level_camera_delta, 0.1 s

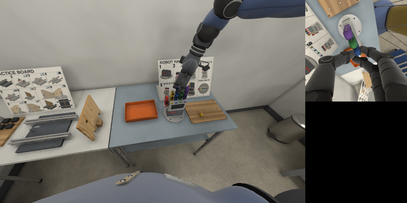R 135 363 423, -27 96 -8, -30 -17 -94, 0, tips 0 -14 175, 15 18 178, -15 -1 173. Base. Camera 614, 0 75 66, 100 0 0

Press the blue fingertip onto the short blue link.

R500507500500500500500t500513494i500481493m500497498 B500500500
